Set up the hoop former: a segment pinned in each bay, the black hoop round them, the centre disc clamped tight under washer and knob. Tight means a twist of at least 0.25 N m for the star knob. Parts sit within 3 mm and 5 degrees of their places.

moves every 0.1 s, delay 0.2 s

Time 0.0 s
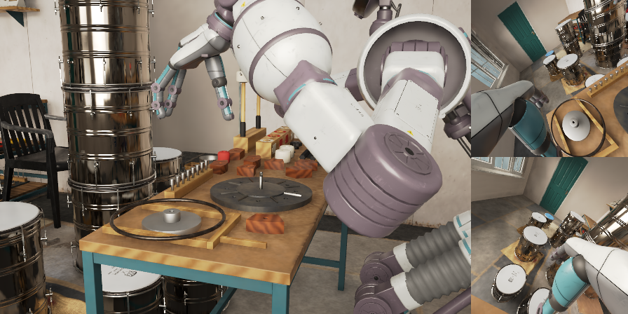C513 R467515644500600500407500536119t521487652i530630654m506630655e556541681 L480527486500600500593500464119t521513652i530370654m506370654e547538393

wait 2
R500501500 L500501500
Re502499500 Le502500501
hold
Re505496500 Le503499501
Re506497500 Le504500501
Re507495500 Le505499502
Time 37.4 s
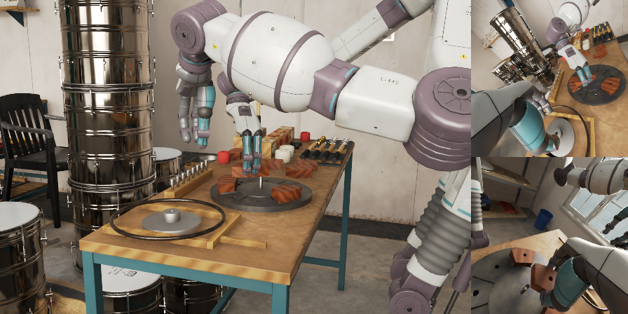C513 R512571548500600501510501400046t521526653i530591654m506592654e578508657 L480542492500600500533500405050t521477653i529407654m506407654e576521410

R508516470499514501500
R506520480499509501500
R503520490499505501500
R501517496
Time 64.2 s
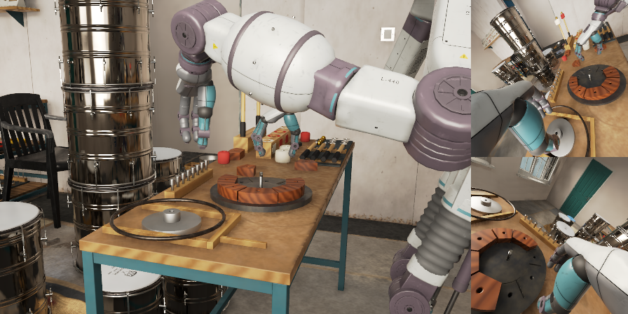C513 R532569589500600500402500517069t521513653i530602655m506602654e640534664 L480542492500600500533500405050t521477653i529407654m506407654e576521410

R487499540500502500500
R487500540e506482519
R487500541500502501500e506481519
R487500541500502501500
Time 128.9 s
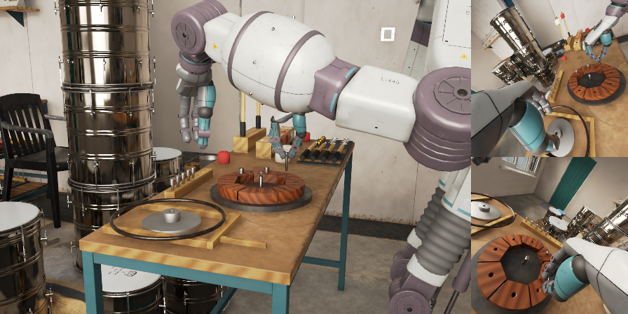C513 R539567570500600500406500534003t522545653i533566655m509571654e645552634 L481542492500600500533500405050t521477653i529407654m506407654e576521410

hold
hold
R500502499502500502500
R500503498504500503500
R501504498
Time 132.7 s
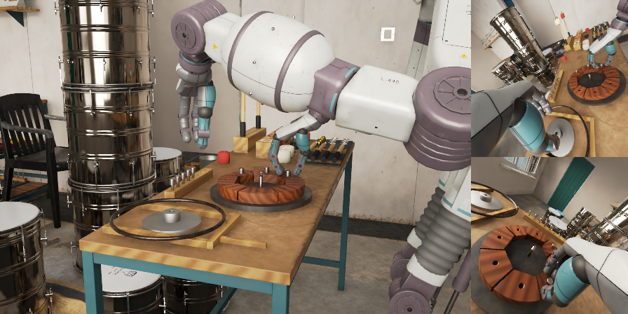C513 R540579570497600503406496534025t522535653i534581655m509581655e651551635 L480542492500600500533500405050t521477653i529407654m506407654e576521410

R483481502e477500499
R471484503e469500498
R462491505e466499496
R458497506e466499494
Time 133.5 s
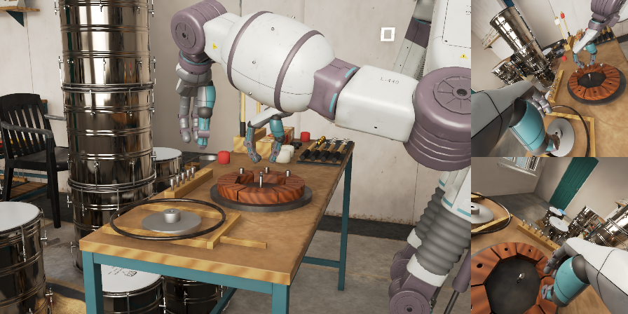C513 R520571573501600500406500534025t522536653i534581655m509581655e632551632 L480542492500600500533500405050t521477653i529407654m506407654e576521410

R456500506
R457500505
R457499505
R457500505e469490495
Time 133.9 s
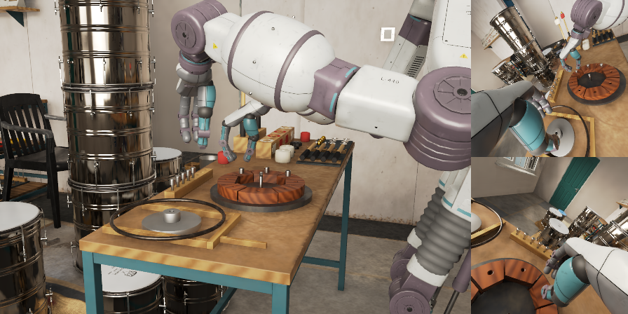C513 R502570575501600500406501534025t522536653i534581655m509581655e618549629 L480542492500600500533500405050t521477653i529407654m506407654e576521410

R457501506e469489496
R457505506e471489494
R460509506e475491493
R470515504
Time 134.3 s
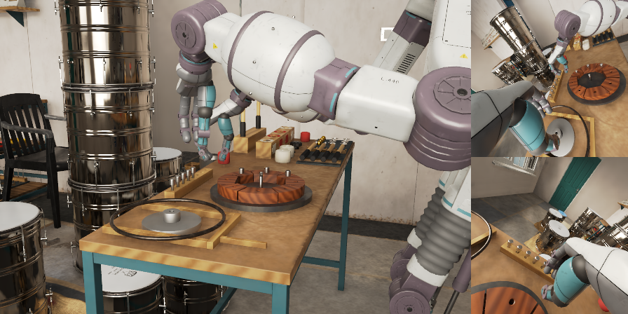C513 R484570577501600500406501534025t522536653i534581655m509581655e605545626 L480542492500600500533500405050t521477653i529407654m506407654e576520410

R481520503
R492520501
R498516500
R501511500
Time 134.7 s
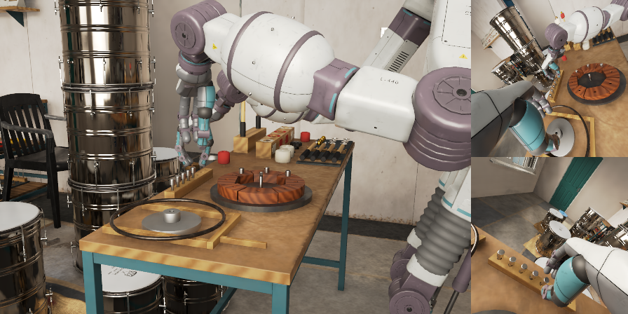C513 R471576579501600500406501534025t522536653i534581655m509581655e596542623 L480542492500600500533500405050t521477653i529407654m506407654e576521410

hold
hold
Rt500501500i500498500m500498500
Rt500505500i500495500m500495500
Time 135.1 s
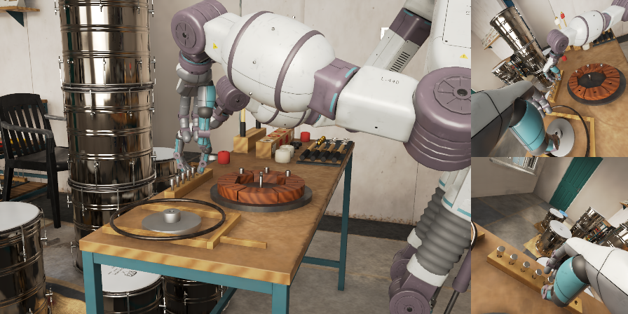C513 R470580579500600500406500534025t522536653i534581655m509581655e597543623 L480542492500600500533500405050t521477653i529407654m506407654e576521410

Ri500495500m500495500
Ri500495500m500495500
Rt499503500i500495500m500495500
Rt499503500i500495500m500495500
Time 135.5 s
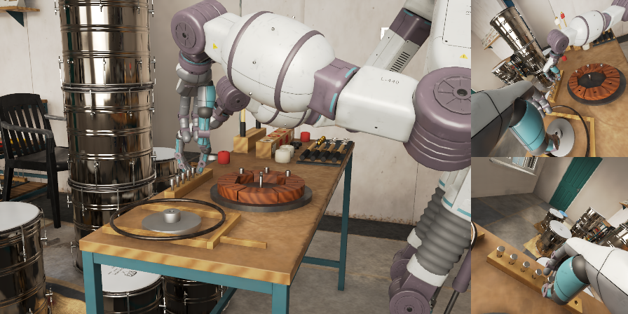C513 R470580579500600500406500534016t522540653i534576655m509576655e598543623 L480542492500600500533500405050t521477653i529407654m506407654e576521410

Rt500503500i500494500m500495500
Rt500504500i500494500m500495500
Rt500499500i500494500m500499500
Rt500503499i499498499m500498499
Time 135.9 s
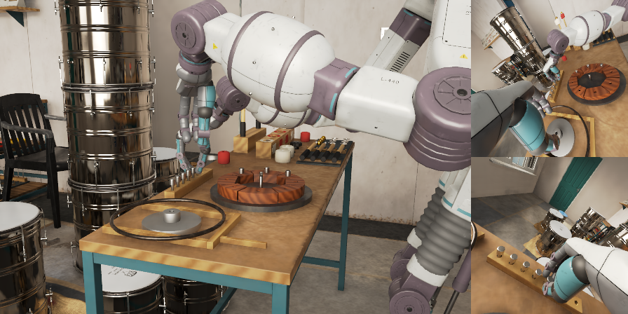C513 R470580579500600500406500534008t521542653i534570655m509571655e598543623 L480542492500600500533500405050t521477653i529407654m506407654e576521410

Rt501509497i499497498m500496497
Rt502514496i498497498m500495497
Rt501510497m500496498
R500499500t501510497i499495498m499495498
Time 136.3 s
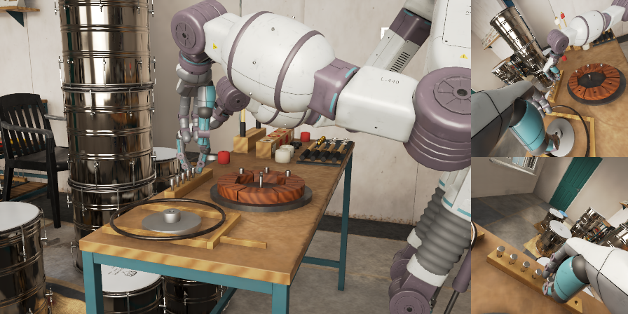C513 R470580579500600500406500534006t521543653i534568655m509569654e598543623 L480542492500600500533500405050t521477653i529407654m506407654e576521410

R500497500
R500495500
R500491500
R500489500
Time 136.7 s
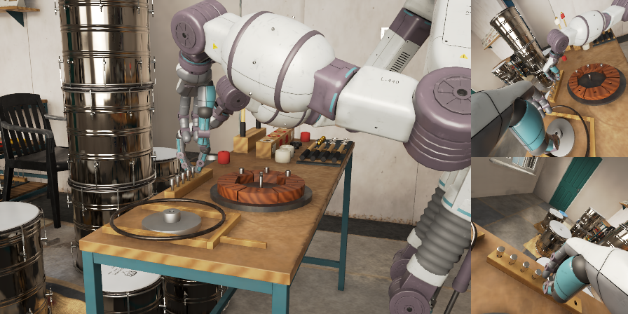C513 R470580579500600500406500534004t522544652i534568654m509569654e598543623 L480542492500600500533500405050t521477653i529407654m506407654e576521410

R500487500t500510497
R500486499
R503481499
R507477498t501511497i498495498m500494497e498497505
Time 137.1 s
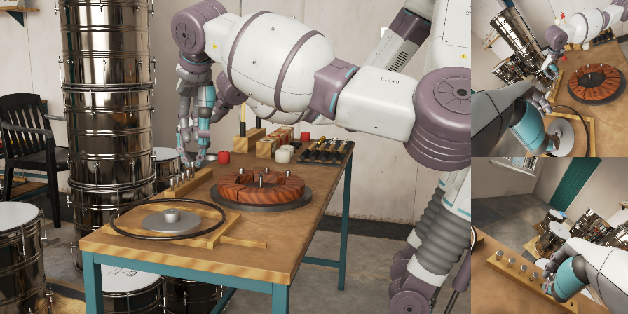C513 R470575579500600500406500534004t522544652i534568654m508569654e597542623 L480542492500600500533500405050t521477653i529407654m506407654e576521410

R516477495e503499507
R525480492t501512497i499494498
R532484489
R535487489
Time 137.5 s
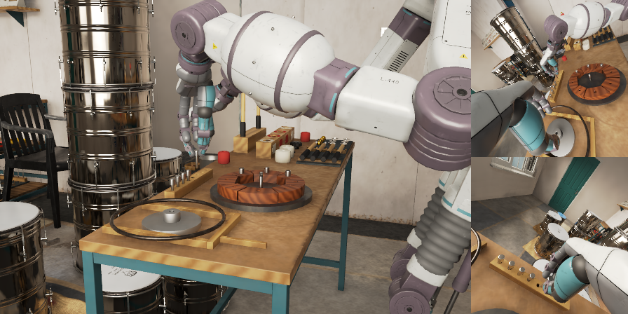C513 R475566578499600500406499534004t522544653i533569654m509569654e597541625 L480542492500600500533500405050t521477653i529407654m506407654e576521410

R535492489500500499500t500512496m500493497
R535495489
R535498488e520507502
R537500487e521507502
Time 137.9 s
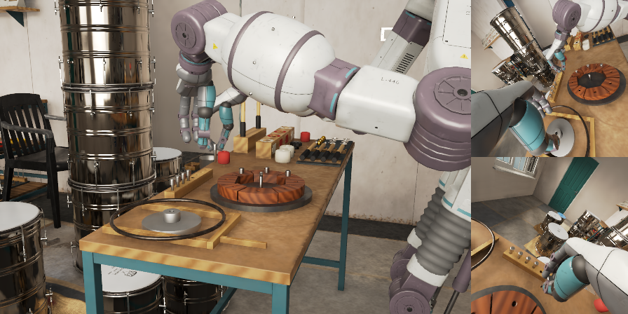C513 R489561573499600500406499534004t522545653i534568654m509569654e604545625 L481542492500600500533500405050t521477653i529407654m506407654e576521410

R537500488e521508501
R537501487e522508499
R536501488e522507499
R536500489e522506500
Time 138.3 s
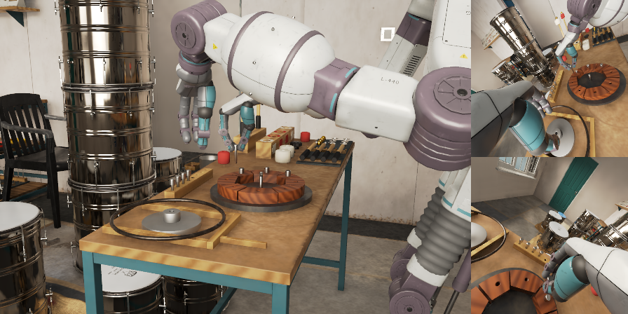C513 R504561568499600500406499534004t522545653i534568654m509570654e613548626 L481542492500600500533500405050t521477653i529407654m506407654e576521410

R537501489e522507500
R536500488e521506499
R536500488e521506498
R536501488e522505498
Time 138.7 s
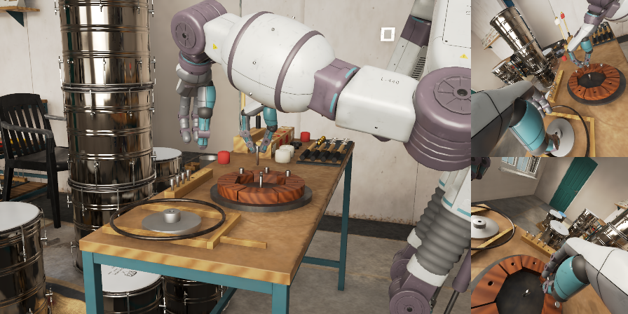C513 R519561563499600500406499534004t522545653i534568654m509569654e623551626 L480542492500600500533500405050t521477653i529407654m506407654e576521410

R535504488e523505498
R533507488e524504499
R529513490e523504500
R522516493
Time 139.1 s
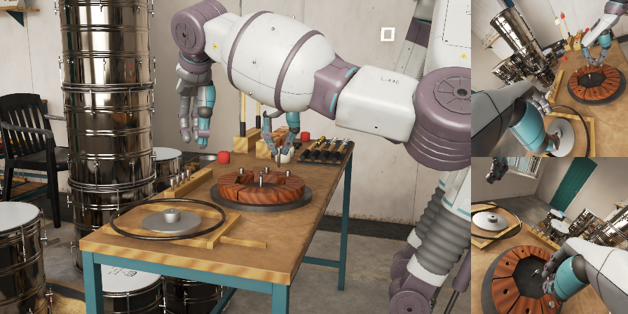C513 R534562558499600500406499534004t522545653i534568654m509569654e632553625 L480542492500600500533500405050t521477653i529407654m506407654e576521410

R516514495
R510509496
R506505497
hold
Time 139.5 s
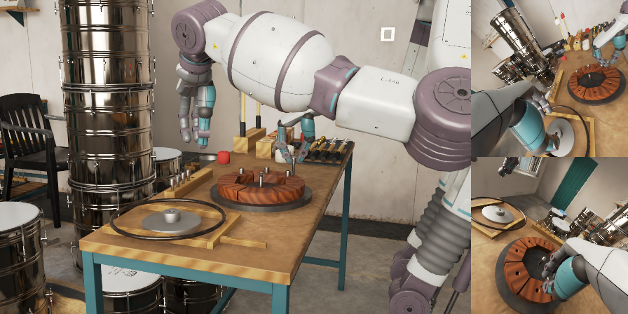C513 R543567555500600500406500534004t522545653i534568654m509569654e641554625 L480542492500600500533500405050t521477653i529407654m506407654e576521410

R500500500
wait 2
R500502500500500501500
R500503499500500502500
R501504499
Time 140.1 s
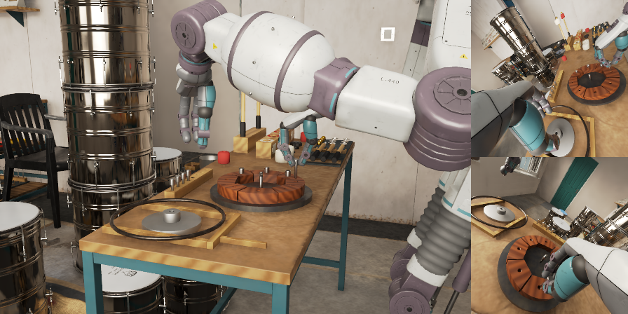C513 R544568555500600500406500534004t522545653i534568654m509569654e642554625 L480542492500600500533500405050t521477653i529407654m506407654e576521410

R500504499
R500505500
R500506500
R500509500
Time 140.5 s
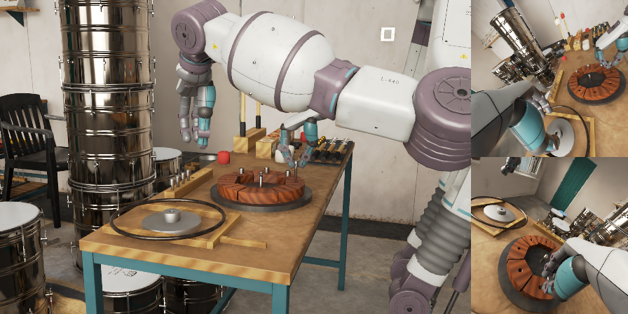C513 R544570555498600500406498534004t522545653i534568654m509569654e644554626 L481542492500600500533500405050t521477653i529407654m506407654e576521410

R500511500
R500511500t500509497i498495498m499494497
R500510500t500507498i498496499m499495498
R500509500e502498504
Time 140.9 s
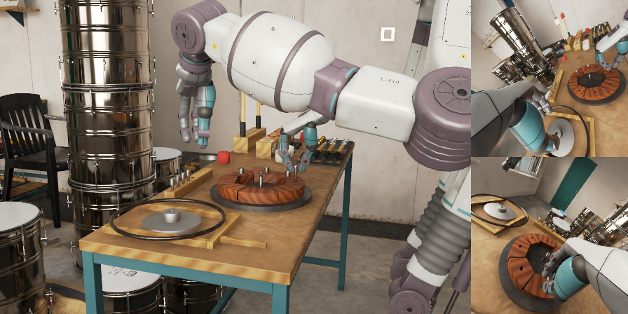C513 R543573555499600500406499534004t522545653i534568654m509569654e645554626 L480542492500600500533500405050t521477653i529407654m506407654e576521410

R500508500
R500506500
R501505500
R500504500
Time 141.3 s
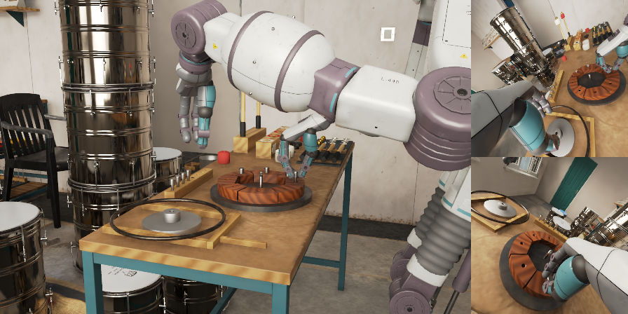C513 R543577555498600500406498534004t522544653i534569655m509569654e646554627 L480541492500600500533500405050t521477653i529407654m506407654e576520410

R500503500t500509497i499495498
R500502500
hold
Rt500510497m500495498
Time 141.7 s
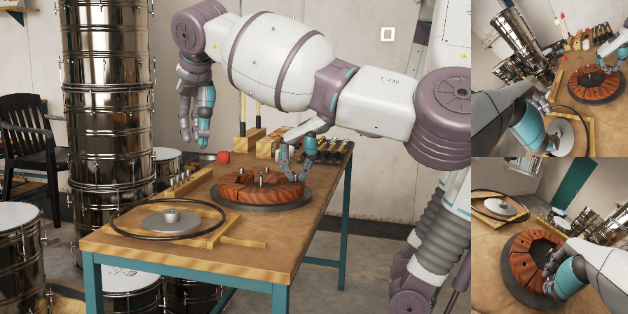C513 R544579554498600500406498534004t522544653i534569655m509569654e647554627 L480542492500600500533500405050t521477653i529407654m506407654e576520410

Ri499495498
Rt500508498i499496499m500496499
Rt500502499i500499499m500499499
Rt500499500i500501500m500500499
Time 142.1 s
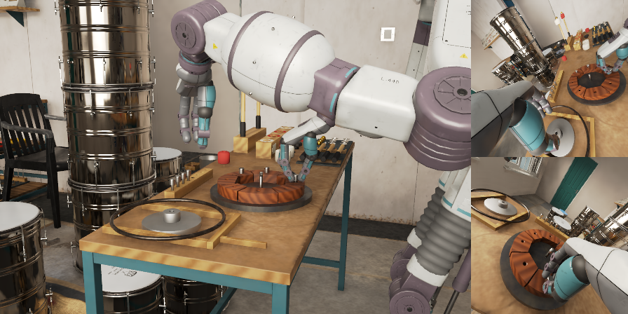C513 R544579555498600500406498534004t522544653i534568655m509569654e647554627 L480542492500600500533500405050t521477653i529407654m506407654e576520410

Rm500501500
Rt500499500i500501500m500501500
Rt500499500i500501500m500501500
Rt500497500i499503500m500503500
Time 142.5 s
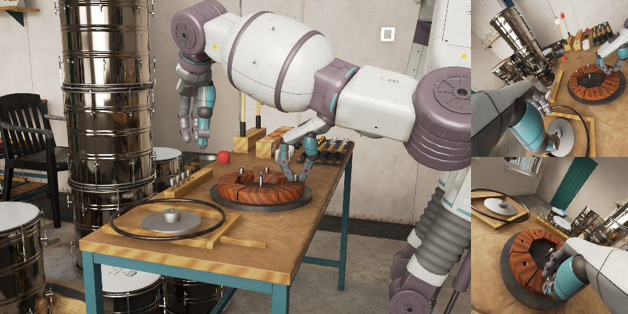C513 R544579555498600500406498534007t522543653i534570655m509570654e647554627 L480542492500600500533500405050t521477653i529407654m506407654e576520410

Rt500493500i500509500m500509500
Rt500492500i500510500m500510500
Rt500495500i500507500m500507500
Rt500499500m500502500
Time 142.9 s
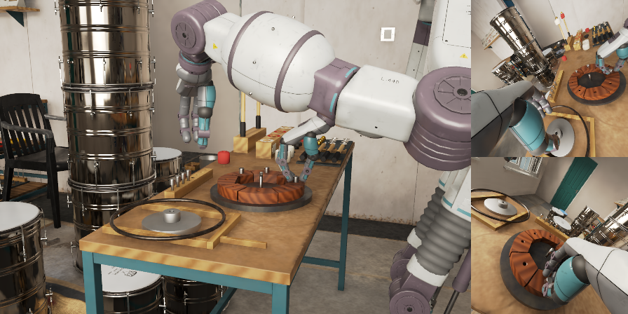C513 R544579555498600500406498534017t521538653i534576655m509576654e647554627 L480542492500600500533500405050t521477653i529407654m506407654e576520410

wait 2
R500494500500500499500
R499488500
R492482502500500499500
R484481503
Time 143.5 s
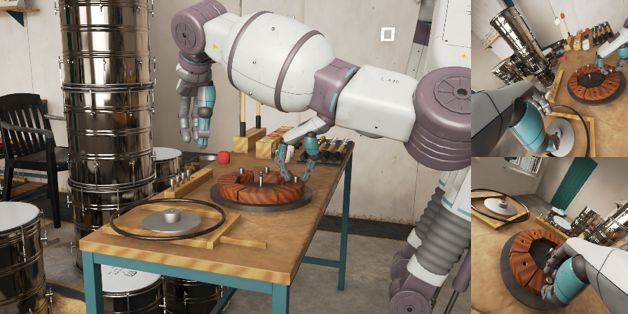C513 R544579555499600500406499534025t521535653i534580655m509580654e647554627 L480542492500600500533500405050t521477653i529407654m506407654e576521410

R473484506e472499498
R463489508e468498499
R458494509e467496498
R457498509e470495498
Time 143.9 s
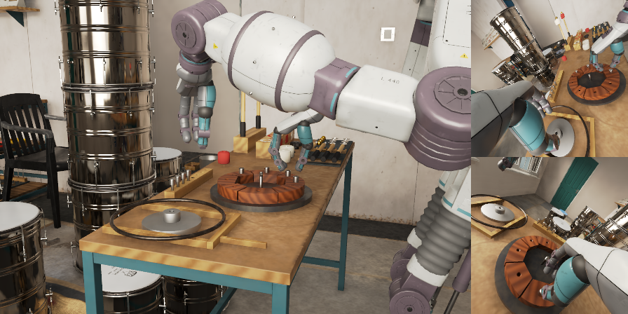C513 R538571556500600500406500534024t521535653i534580655m509580654e640554625 L481542492500600500533500405050t521477653i529407654m506407654e576521410

R458500509e471495498
R459500509e472495498
R458500509e473494498
R458500510e473493498
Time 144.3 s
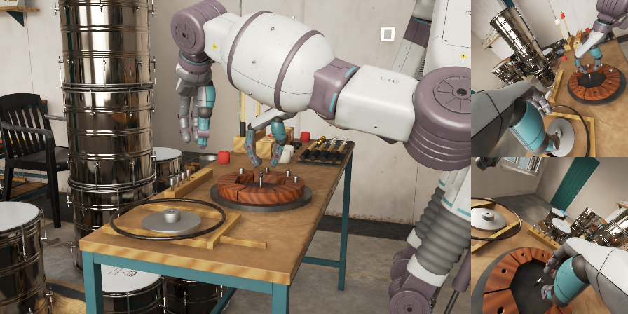C513 R522570559500600500406500534024t521535653i534580655m509580654e626552624 L480542492500600500533500405050t521477653i529407654m506407654e576520410

R458500510e473492498
R459500509e473492497
R458499509e473491496
R458500509e473490496
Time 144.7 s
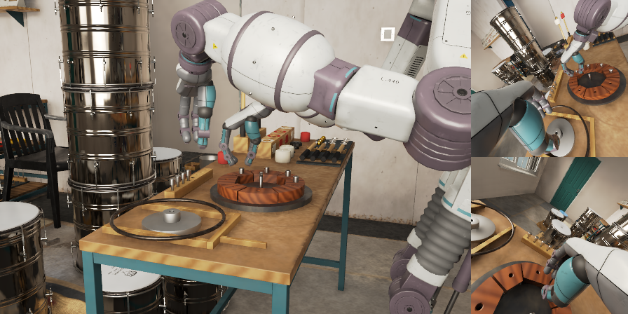C513 R503570564501600500406501534024t521535653i534580655m509580654e614550623 L480542492500600500533500405050t521477653i529407654m506407654e576521410

R457500509e472489496
R458501510e473489496
R459505509e475489495
R461509508e477490495
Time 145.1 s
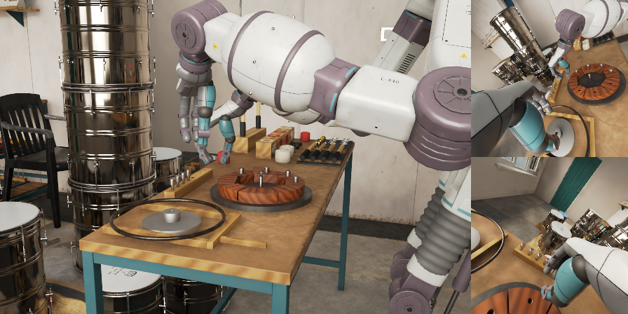C513 R485570567501600500406500534024t521535653i534580655m509580654e602545621 L480542492500600500533500405050t521477653i529407654m506407654e576520410

R470515507
R481521504
R492520502
R498516501
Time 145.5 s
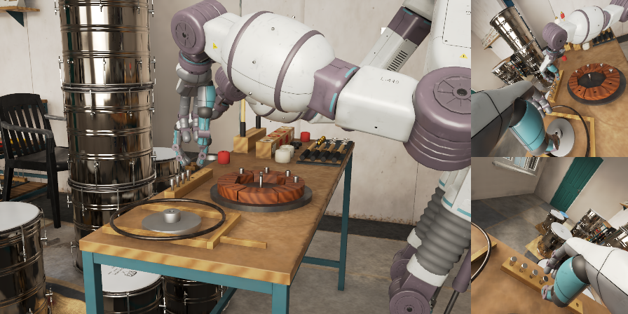C513 R470574571501600500406501534024t521535653i534580655m509580654e592541619 L480542492500600500533500405050t521477653i529407654m506407654e576521410

R502510500
R501504500
hold
Rt500501500i500498500m500499500
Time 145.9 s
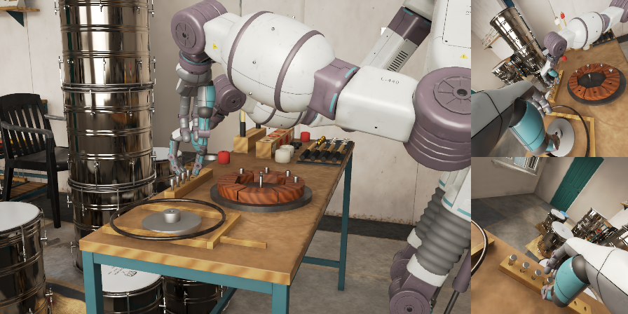C513 R467580571500600500406500534024t521535653i534580655m509580654e593542618 L480542492500600500533500405050t521477653i529407654m506407654e576521410

Rt500504500i500495500m500495500
Ri500495500
Rt500504500i500495500m500495500
Rt500503500i500495500m500495500
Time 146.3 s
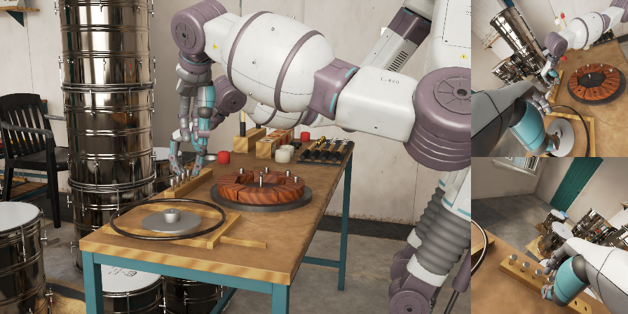C513 R467580571500600500406500534020t521538653i534577655m509578654e593542618 L480542492500600500533500405050t521477653i529407654m506407654e576521410

Rt500503500i500495500m500495500
Rt500503500i500494500m500495500
Rt500503500i500494500m500495500
Rt500499500i500494500m500499500
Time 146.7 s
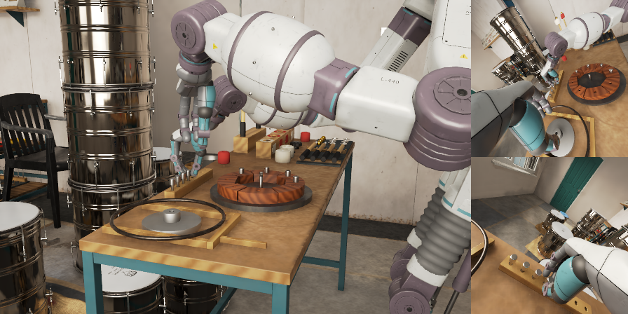C513 R467580571500600500406500534010t522541653i534571655m509572655e593542618 L480542492500600500533500405050t521477653i529407654m506407654e576521410

Rt500503499i499498499m500499499
Rt501509498i499498498m500497498
Rt501513496i499497497m500495497
Rt501509497i499497498m500496498
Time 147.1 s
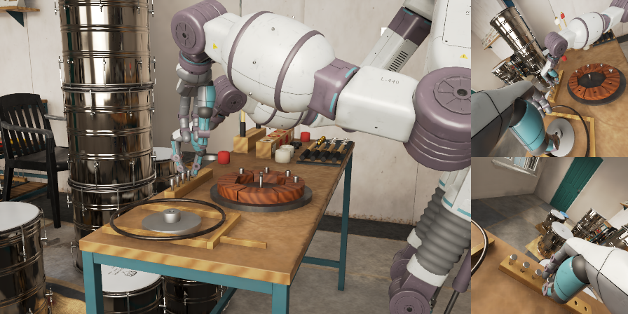C513 R467580571500600500406500534007t521541653i534567655m509570654e593542618 L480542492500600500533500405050t521477653i529407654m506407654e576521410

R500499500t500509498i499495499m500495498
R500497500m499494498
R500494500
R500491500t501509497
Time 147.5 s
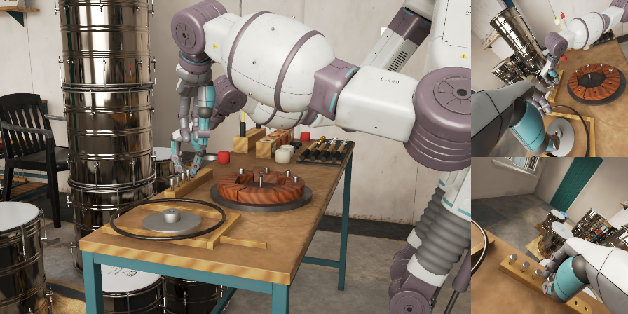C513 R468580571500600500406500534005t522544653i534568654m509570654e593542618 L480542492500600500533500405050t521477653i529407654m506407654e576521410

R500490500t501510497
R500488500
R500486500m500494497
R502481499i499495498
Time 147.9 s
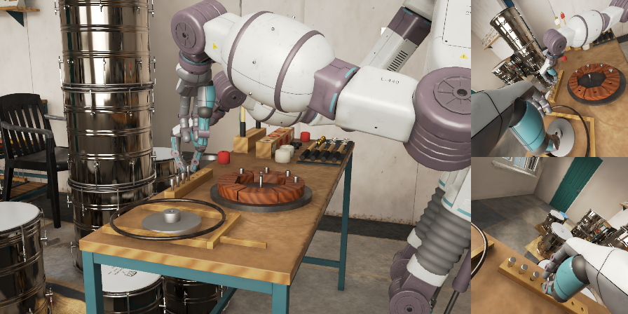C513 R468577571500600500406500534004t522544653i534567655m508569655e593541618 L480542492500600500533500405050t521477653i529407654m506407654e576521410

R506477497t501511497e497496504
R515477493
R524479489t501512496m500493497
R530486486500500499500
